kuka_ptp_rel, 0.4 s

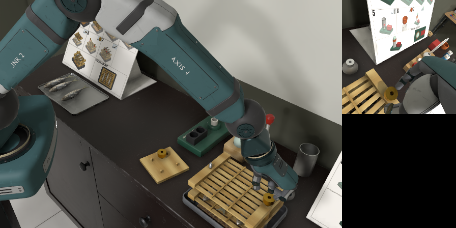R joints 16 38 96 19 23, 643 -142 990, -7 26 -96, 80 -56 -21, 19, tips 15 23 124, 15 71 125, 6 43 74. Torso joints 708. Base. Camera 343 -625 1597, 12 79 -60, 99 -15 1

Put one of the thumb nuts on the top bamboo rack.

PTP_REL {A1 -0.48, A2 1.19, A3 -3.46, A4 5.51, A5 -14.35}
GRIP(19.1)
